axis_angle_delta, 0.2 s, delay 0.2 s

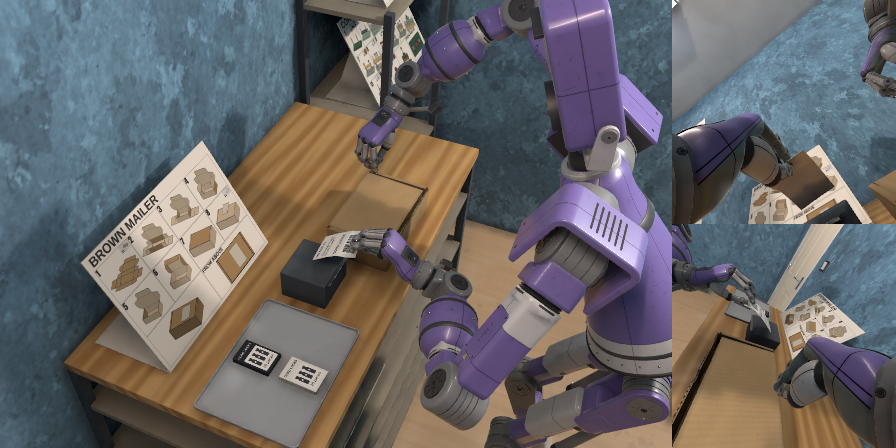R 552 -154 979, 5 11 -99, 43 89 12, 0, tips 15 48 122, 22 50 125, 6 48 124, -12 51 121. L 486 98 973, 96 1 -28, -28 0 -96, 0, tips 16 -42 123, 21 -53 125, 4 -52 125, -12 -49 121. Base. Camera 66 1130 2067, 30 -66 -68, -91 -41 0

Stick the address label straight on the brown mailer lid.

right position: 0.0 0.0 0.0; thumb: 0.6 3.3 -2.2; index: -0.4 -2.5 -1.4; middle: -0.1 -1.0 -0.6; ring: 0.0 0.1 0.0
left position: -0.1 -1.7 -0.1; rotation: 0.09 -0.83 -0.54 1.0; thumb: 0.1 -1.4 -0.6; index: -0.1 0.7 -0.3; middle: 0.0 0.4 -0.2; ring: 0.0 0.1 -0.1
